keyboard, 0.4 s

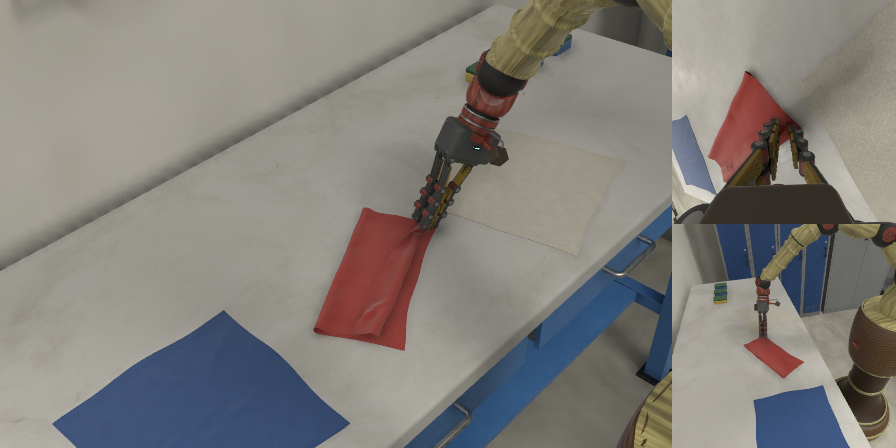R 96 841 1029, -44 87 -20, 79 48 37, 15. Camera 868, -5 63 77, 100 8 0

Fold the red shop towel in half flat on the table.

> d7 r3 w4 i6 l13
